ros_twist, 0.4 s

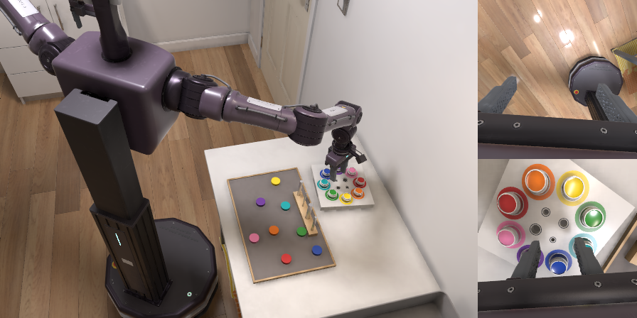R 334 -635 77, -5 -11 -99, -90 44 -1, 47. L 436 421 343, 0 0 -100, 0 -100 0, 110. Base. Camera -688 -643 1302, 59 23 -77, 38 -92 2

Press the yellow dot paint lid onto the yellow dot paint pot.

right_twist: {linear: {x: -0.081, y: 0.212, z: 0.001}, angular: {x: 0.10, y: -0.05, z: -0.01}}
right_gripper: {position: 0.047}
left_twist: {linear: {x: 0.001, y: 0.001, z: -0.001}, angular: {x: 0.00, y: 0.00, z: 0.00}}
left_gripper: {position: 0.110}
cmd_vel: {linear: {x: 0.000, y: 0.000}, angular: {z: 0.000}}
